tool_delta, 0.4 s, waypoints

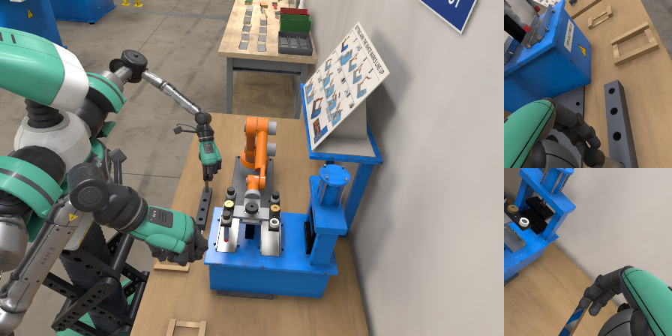R -108 531 374, 1 100 0, 99 -1 14, 37, tips 15 21 124, 24 73 125, 7 73 126, -10 40 66, -21 39 60. L -126 882 990, -1 100 0, -32 0 95, 17, tips 15 -30 125, 24 -62 126, 7 -62 126, -10 -40 66, -21 -39 60. Base. Camera 1005, 4 64 76, 100 -6 0

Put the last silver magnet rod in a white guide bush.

R500500500t500499500i500500500m500501500r500500500l500501500 L500497468500500500484t502484495i499509497m499506497r500500497l500500497 B500500500
